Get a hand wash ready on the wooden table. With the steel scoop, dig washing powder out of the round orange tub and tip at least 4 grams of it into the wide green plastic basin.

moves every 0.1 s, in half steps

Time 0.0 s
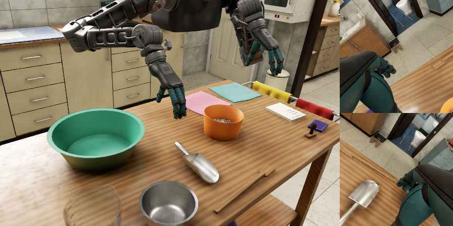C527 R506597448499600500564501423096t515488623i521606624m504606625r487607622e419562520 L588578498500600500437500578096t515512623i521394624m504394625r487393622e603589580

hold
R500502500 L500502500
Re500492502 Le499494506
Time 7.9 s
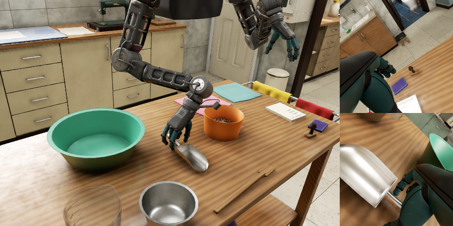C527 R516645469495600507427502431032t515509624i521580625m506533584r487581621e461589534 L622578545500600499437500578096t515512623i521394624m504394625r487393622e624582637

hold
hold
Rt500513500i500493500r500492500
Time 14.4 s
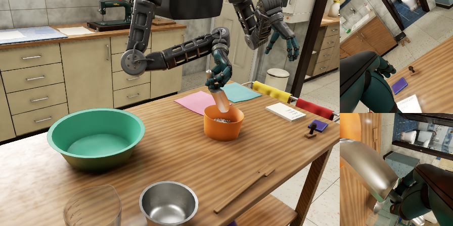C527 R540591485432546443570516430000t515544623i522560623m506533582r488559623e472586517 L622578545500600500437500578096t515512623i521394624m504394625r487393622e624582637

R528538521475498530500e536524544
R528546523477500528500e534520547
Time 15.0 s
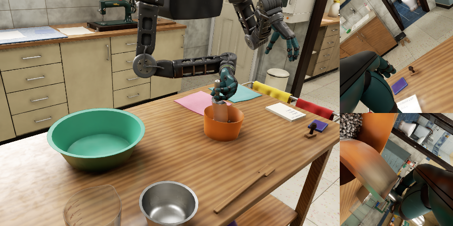C527 R548605491424512436565518427000t515544623i522560623m506533582r488559623e480592532 L622578545500600500437500578096t515512623i521394624m504394625r487393622e624582637

R524528518e521510548
R530514523e527506537
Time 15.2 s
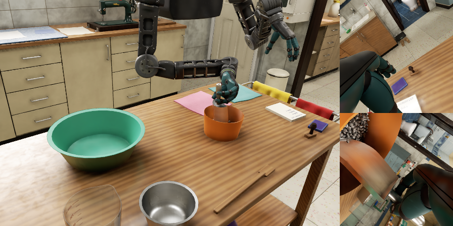C527 R549607492424510436565519426000t515544623i522560623m506533582r488559623e482593537 L622578545500600500437500578096t515512623i521394624m504394625r487393622e624582637

R533506529
R533504527
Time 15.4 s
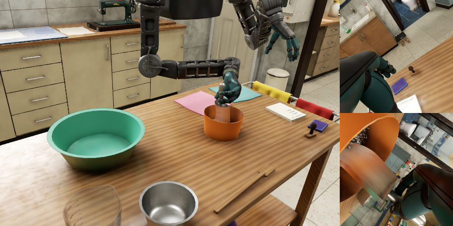C527 R553608495424510436565519426000t515544623i522560623m506533582r488558623e485594539 L622578545500600499437500578096t515512623i521394624m504394625r487393622e624582637

R524504520505498494500
R509504509511498487500
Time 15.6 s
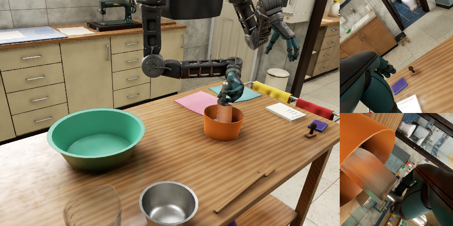C527 R556608497424510436565518426000t515544624i522560623m506533582r488558623e488594541 L622578545500600499437500578096t515512623i521394624m504394625r487393622e624582637

R489506493518500478500t500505498m500501504
R476508482523500472500m500501506
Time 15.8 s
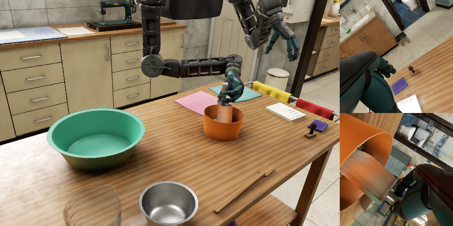C527 R555609497426520436567518428000t515543624i522561623m506532582r488557622e486594541 L622578545500600499437500578096t515512623i521394624m504394625r487393622e624582637

R468510475525500468500m500502507
R466512475525500468500t498506498m501504508r500496499
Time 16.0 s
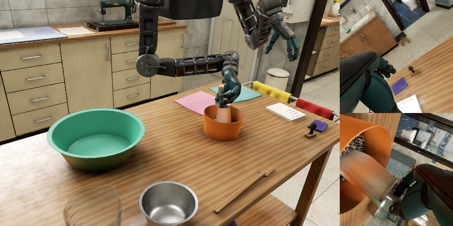C527 R553610495428530438568517429000t516543624i522561623m505532582r488557622e481594542 L622578545499600499437500578096t515512623i521394624m504394625r487393622e624582637

R468512475525500468500t497507498m501505509
R470514477525498468500
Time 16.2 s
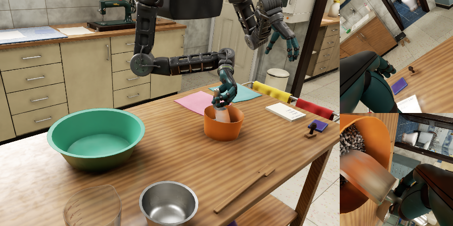C527 R549613492433546442570516431000t516543624i522561623m506532582r488557623e476593542 L622578545499600499437500578096t515512623i521394624m504394625r487393622e624582637

R472512477525498468500
R472510477525500468500
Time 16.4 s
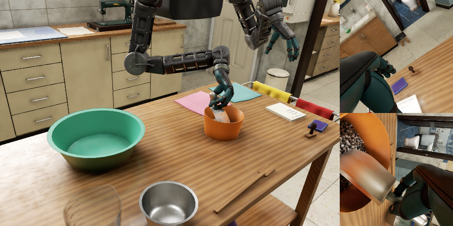C527 R546615490439558446572514432000t517543624i522561623m506532583r487557623e470592542 L622578545499600499437500578096t515512623i521394624m504394625r487393622e624582637

R474506477525500468500
R474506479525500468500e446486499
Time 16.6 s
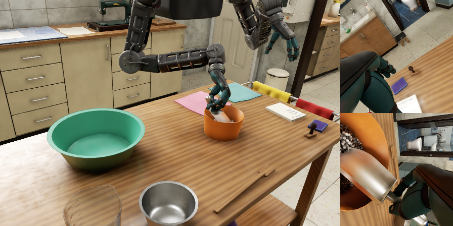C527 R544616488446569452574512433000t517543624i522561623m506533583r487557623e465591543 L622578545499600499437500578096t515512623i521394624m504394625r487393622e624582637

R474504479523500468500
R476502482523500468500
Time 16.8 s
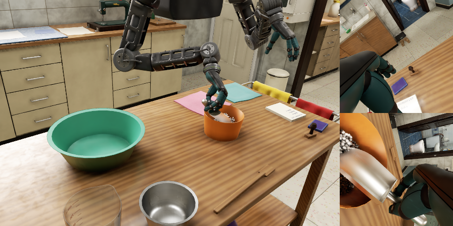C527 R542617486452576457575510434000t517543624i522561623m506533583r487558623e459590543 L622578545499600499437500578096t515512623i521394624m504394625r487393622e624582637

R479500484525500468500
R481500484525500468500
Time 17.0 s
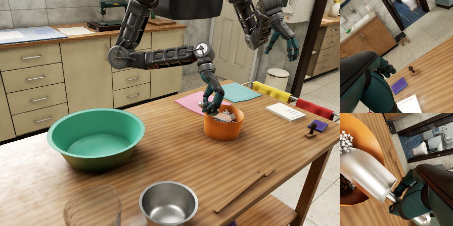C527 R540618485463587466576507435000t517543624i522561623m506533583r487558623e454588543 L622578545499600499437500578096t515512623i521394624m504394625r487393622e624582637

R483500484525500468500
R483500486523500468500
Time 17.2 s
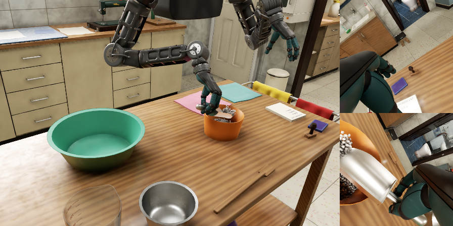C527 R538618483473593474576505436000t517543624i522561623m506533583r487558623e450586544 L622578545499600499437500578096t515512623i521394624m504394625r487393622e624582637

R483500486523500470500
R483502486525500470500
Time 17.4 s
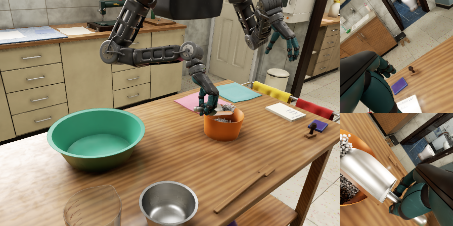C527 R537618482483597482577502436000t517543624i522561623m506533583r487558623e446584545 L622578545499600499437500578096t515512623i521394624m504394625r487393622e624582637

R485502487525500468500
R485502488523500470500
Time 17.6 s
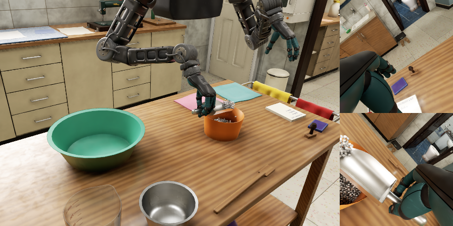C527 R536619481493599491577499436000t517543624i522561623m506533583r487558623e442582545 L622578545499600499437500578096t515512623i521394624m504394625r487393622e624582637

R491500493514500479500
hold
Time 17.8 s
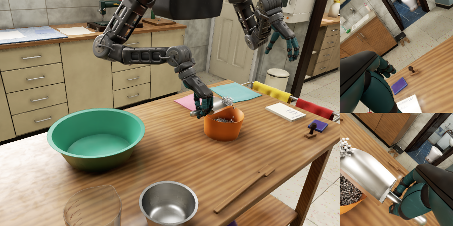C527 R535619480501600497576497436000t517543624i522561623m506533583r487558623e440580545 L622578545499600499437500578096t515512623i521394624m504394625r487393622e624582637

R500500500502500498500
hold
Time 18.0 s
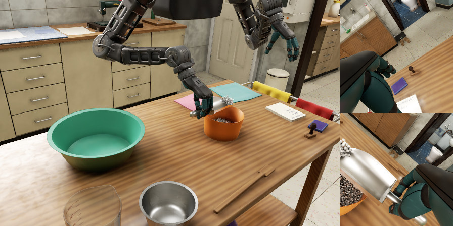C527 R535619481502600498576497436000t517543624i522561623m506533583r487558623e439580545 L622578545500600499437500578096t515512623i521394624m504394625r487393622e624582637

hold
hold
